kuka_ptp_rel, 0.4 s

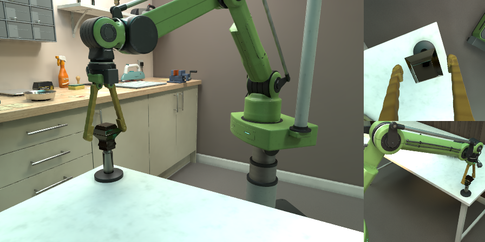R joints -29 42 113 0 89 -98, 801 418 132, 0 0 -100, -80 -60 0, 96. Torso joints 182. Camera 791 1127 332, -27 -93 -24, -96 27 1

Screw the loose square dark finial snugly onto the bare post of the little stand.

PTP_REL {A1 0.05, A2 0.22, A3 -0.04, A4 0.06, A5 0.23, A6 -3.11}
GRIP(55.6)
